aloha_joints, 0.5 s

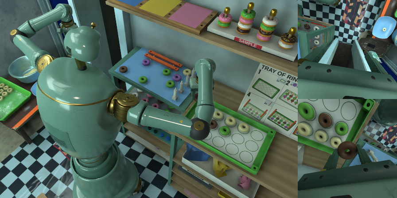R joints 84 81 -55 110 143 -134 41, 435 -438 140, 0 1 -100, -61 80 1, 52. L joints 140 84 -110 117 148 -130 80, 407 420 169, 0 0 -100, 1 100 0, 110. Torso joints 220. Base. Camera -355 -700 1105, 51 38 -77, 56 -83 -3
[2.446, 1.470, -1.913, 2.035, 2.581, -2.265, 1.389, 1.00, 1.461, 1.411, -0.954, 1.915, 2.495, -2.341, 0.715, 0.47, 0.220, 0.000, 0.000, 0.000]

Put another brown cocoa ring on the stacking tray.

[2.446, 1.469, -1.913, 2.035, 2.581, -2.265, 1.389, 1.00, 1.376, 1.553, -0.909, 1.636, 2.397, -2.267, 0.250, 0.43, 0.220, 0.000, 0.000, 0.000]
